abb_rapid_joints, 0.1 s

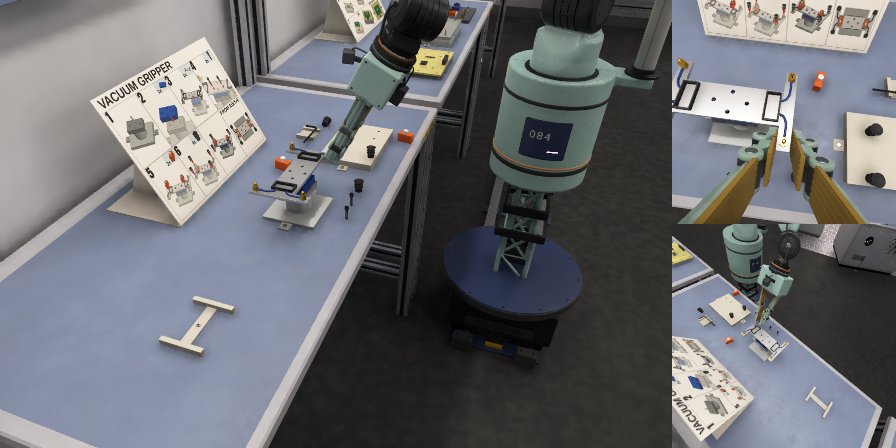R joints 25 36 117 -62 26 -59, 650 -433 117, 3 -44 -90, -100 -2 -3, 19. Torso joints 155. Base. Camera 1628 -59 682, -75 -29 -59, -36 93 0
MoveAbsJ [24.9,36.3,117.1,-62.1,26.1,-58.9], vmax, fine, tool0;
g_MoveTo 19.2;
Set_torso [155.0];
Set_base [0.0,0.0,0.0];

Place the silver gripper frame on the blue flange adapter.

MoveAbsJ [24.8,36.3,118.0,-66.7,25.7,-53.9], vmax, fine, tool0;
g_MoveTo 0.0;
